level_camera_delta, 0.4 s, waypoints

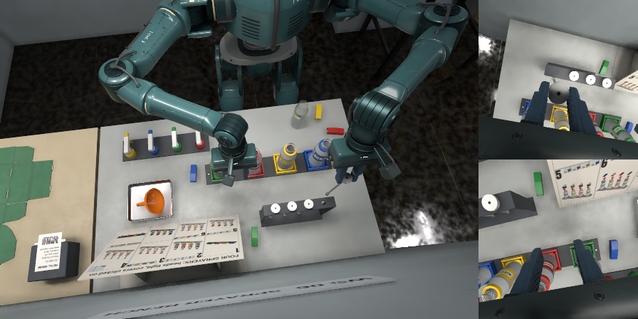R -20 764 228, 3 98 -21, -99 0 -13, 42. L 247 647 190, 4 95 -31, -99 0 -13, 25. Base. Camera 1021, -1 94 34, 100 1 0

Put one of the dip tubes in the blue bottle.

R575499452491500499500 L518496605500500500496 B500500500
